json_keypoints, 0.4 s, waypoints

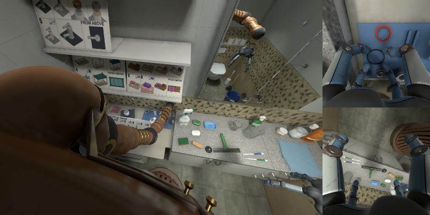R 388 -507 478, 0 0 -100, 0 100 0, 195, tips 0 -110 179, 109 0 179, 0 109 179, -109 0 179. L 652 299 26, 0 0 -100, -93 38 0, 59, tips 0 39 179, 40 0 178, 0 -40 178, -40 0 179. Base. Head 33 54. Camera 96 36 1123, 49 32 -81, 54 -84 0
{"right": {"points": [388.6, -506.8, 597.9, 388.2, -614.3, 477.7, 388.5, -398.9, 478.2], "thumb": [0.0, -109.6, 178.9], "index": [109.4, -0.1, 179.0], "middle": [0.0, 109.4, 179.0], "ring": [-109.4, -0.1, 179.0]}, "left": {"points": [651.9, 299.2, 145.9, 615.2, 314.3, 25.9, 688.8, 284.2, 25.9], "thumb": [0.0, 38.7, 178.7], "index": [40.4, 0.0, 178.4], "middle": [0.0, -40.4, 178.4], "ring": [-39.8, 0.2, 178.6]}, "base": [0.0, 0.0, 0.000], "head": [0.574, 0.944]}

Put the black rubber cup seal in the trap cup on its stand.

{"right": {"points": [389.1, -506.5, 597.1, 388.8, -614.0, 477.0, 389.1, -398.6, 477.3]}, "left": {"points": [651.7, 298.5, 144.3, 622.0, 311.0, 24.3, 681.3, 286.7, 24.2], "thumb": [0.0, 30.3, 178.6], "index": [32.4, 0.0, 178.4], "middle": [0.0, -32.5, 178.4], "ring": [-31.8, 0.2, 178.5]}, "base": [0.1, 0.0, -0.001]}
